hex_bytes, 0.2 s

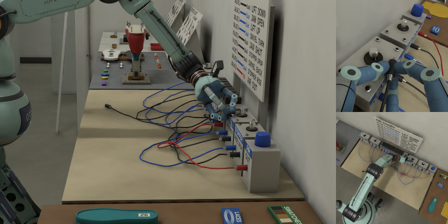R 182 445 1559, 44 38 -81, -89 31 -34, 8, tips 0 -13 146, 10 6 145, -10 7 146. Base. Camera 1344, 1 28 96, 100 -2 0

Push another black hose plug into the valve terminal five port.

8087FE7F6800800800F6680680E7F37F27FA7F380E7F97F4800800800
